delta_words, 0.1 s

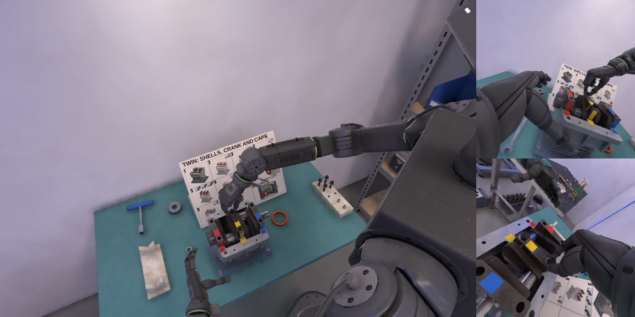R -53 750 482, 0 100 0, -85 0 -53, 3, tips 12 29 105, 13 51 105, 6 38 58, -8 34 52, -18 33 48. L -107 749 302, 51 36 78, 78 20 -59, 81, tips 12 25 95, 18 -104 95, 3 -104 96, -10 -104 93, -24 -101 75. Base. Camera 976, -3 72 70, 100 4 0

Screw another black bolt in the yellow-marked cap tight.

R right 0 open 6t502495500i499504500m500500500r500500499l500500500 L right 0t501501499i500500500m500499500l500500501
